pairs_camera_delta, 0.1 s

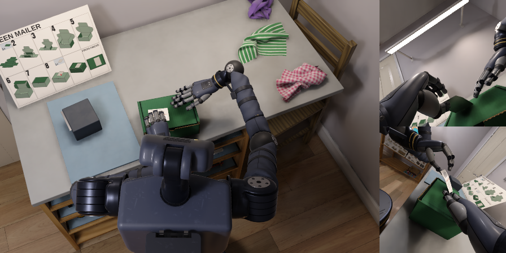R 28 -77 1726, -21 59 78, -95 5 -30, 27, tips 56 104 74, 27 144 97, 2 148 107, -19 141 102, -40 123 85. L -111 -30 1591, -20 -49 85, 13 84 52, 18, tips 15 -29 124, 21 -62 125, 4 -62 125, -12 -63 121, -28 -65 109. Base. Camera 2307, 0 -52 -86

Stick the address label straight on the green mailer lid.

R: position x=+6 y=+15 z=-20 rotation rx=+2.9 ry=+0.6 rz=-0.5 grip=+2 thumb thumb_x=+1 thumb_y=+0 thumb_z=+0 index index_x=+0 index_y=+0 index_z=+0 middle middle_x=+2 middle_y=+4 middle_z=-3 ring ring_x=+0 ring_y=+3 ring_z=-5 little little_x=-1 little_y=-1 little_z=+0 | L: position x=-50 y=-8 z=-12 rotation rx=+0.3 ry=-0.7 rz=+0.6 grip=-2 thumb thumb_x=+0 thumb_y=-1 thumb_z=+0 index index_x=+0 index_y=+0 index_z=+0 middle middle_x=+0 middle_y=+0 middle_z=+0 ring ring_x=+0 ring_y=+0 ring_z=+0 little little_x=+0 little_y=+0 little_z=+0 | base forward=+0 left=+0 turn_left=+0.0
